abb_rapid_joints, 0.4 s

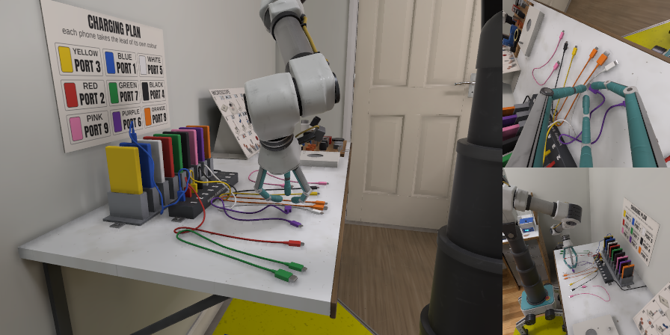R joints 70 5 -134 102 69 -93 18, 354 -128 41, 4 -67 -74, -5 74 -67, 15, tips 0 -6 200, 16 9 200, -16 9 200. Torso joints 520. Base. Camera 214 562 286, 30 -92 -25, -95 -30 -2
MoveAbsJ [69.9,5.4,-133.9,101.5,69.3,-93.3,18.2], vmax, fine, tool0;
g_MoveTo 15.3;
Set_thumb [0.0,-6.2,200.0];
Set_index [15.5,9.1,199.7];
Set_middle [-15.7,8.8,199.6];
Set_torso [519.8];
Set_base [0.0,0.0,0.0];

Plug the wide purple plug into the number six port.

MoveAbsJ [67.8,6.0,-134.6,102.9,63.3,-95.2,15.5], vmax, fine, tool0;
g_MoveTo 15.2;
Set_thumb [0.0,-6.1,200.0];
Set_index [15.5,9.0,199.8];
Set_middle [-15.7,8.7,199.7];
Set_base [-0.1,0.0,0.0];
